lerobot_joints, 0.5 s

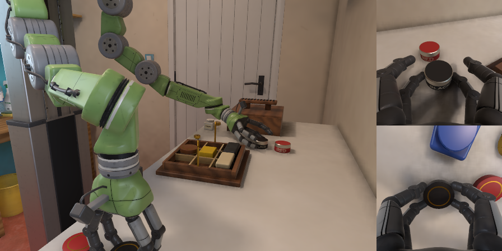R joints 28 16 39 34 145 109 -63, 533 -440 16, 0 0 -100, -100 1 0, 41, tips 19 -29 146, 18 28 146, -18 28 146, -18 -30 146. L joints 18 -6 47 29 92 -48 7, 667 220 31, 84 -40 -37, -43 -90 0, 86, tips 18 51 147, 18 -51 147, -18 -34 151, -18 32 151. Torso joints 847. Base. Camera 763 -740 333, -36 90 -26, 93 37 0
{"right_j1.pos": 28.3, "right_j2.pos": 16.2, "right_j3.pos": 39.4, "right_j4.pos": 34.1, "right_j5.pos": 145.2, "right_j6.pos": 108.9, "right_j7.pos": -62.7, "right_grip.pos": 33, "right_thumb_x.pos": 18.7, "right_thumb_y.pos": -28.9, "right_thumb_z.pos": 146.0, "right_index_x.pos": 18.4, "right_index_y.pos": 28.1, "right_index_z.pos": 145.8, "right_middle_x.pos": -18.4, "right_middle_y.pos": 28.2, "right_middle_z.pos": 145.8, "right_ring_x.pos": -18.4, "right_ring_y.pos": -29.8, "right_ring_z.pos": 146.0, "left_j1.pos": 18.3, "left_j2.pos": -6.2, "left_j3.pos": 47.3, "left_j4.pos": 29.2, "left_j5.pos": 91.5, "left_j6.pos": -47.7, "left_j7.pos": 7.2, "left_grip.pos": 68, "left_thumb_x.pos": 18.1, "left_thumb_y.pos": 50.9, "left_thumb_z.pos": 146.8, "left_index_x.pos": 18.4, "left_index_y.pos": -50.8, "left_index_z.pos": 146.6, "left_middle_x.pos": -18.4, "left_middle_y.pos": -33.7, "left_middle_z.pos": 151.0, "left_ring_x.pos": -18.4, "left_ring_y.pos": 31.5, "left_ring_z.pos": 151.3, "t1.pos": 847.1, "forward.pos": 0.0, "left.pos": 0.0, "turn_left.pos": 0.0}

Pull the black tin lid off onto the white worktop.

{"right_j1.pos": 28.3, "right_j2.pos": 16.2, "right_j3.pos": 39.4, "right_j4.pos": 34.1, "right_j5.pos": 145.2, "right_j6.pos": 108.9, "right_j7.pos": -62.7, "right_grip.pos": 43, "right_thumb_x.pos": 18.7, "right_thumb_y.pos": -36.5, "right_thumb_z.pos": 146.1, "right_index_x.pos": 18.4, "right_index_y.pos": 36.9, "right_index_z.pos": 145.8, "right_middle_x.pos": -18.4, "right_middle_y.pos": 36.2, "right_middle_z.pos": 145.9, "right_ring_x.pos": -18.4, "right_ring_y.pos": -37.3, "right_ring_z.pos": 146.1, "left_j1.pos": 18.2, "left_j2.pos": -6.3, "left_j3.pos": 47.5, "left_j4.pos": 29.2, "left_j5.pos": 91.4, "left_j6.pos": -47.6, "left_j7.pos": 7.4, "left_grip.pos": 78, "left_thumb_x.pos": 18.1, "left_thumb_y.pos": 58.6, "left_thumb_z.pos": 146.9, "left_index_x.pos": 18.4, "left_index_y.pos": -58.4, "left_index_z.pos": 146.6, "left_middle_x.pos": -18.4, "left_middle_y.pos": -40.5, "left_middle_z.pos": 148.8, "left_ring_x.pos": -18.4, "left_ring_y.pos": 38.0, "left_ring_z.pos": 149.0, "t1.pos": 847.1, "forward.pos": -0.1, "left.pos": 0.0, "turn_left.pos": 0.0}
